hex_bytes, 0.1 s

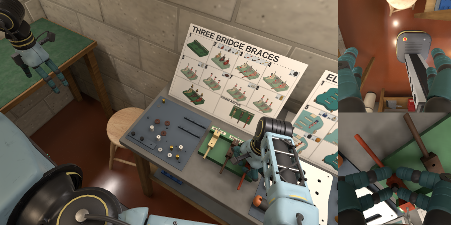R 268 665 269, 0 100 0, -41 0 91, 4, tips 19 -11 108, 19 9 108, -19 11 108, -19 -11 109. L -392 506 500, 0 100 0, 86 0 -52, 112, tips 19 66 131, 19 -66 131, -19 -66 131, -19 66 131. Base. Camera 1553, 2 81 59, 100 -2 0

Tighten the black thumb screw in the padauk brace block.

7FD7D77F87FF800623EA1800800800800800800800800800800800800800800800800800800000800800800800800800800800800800800800800800800
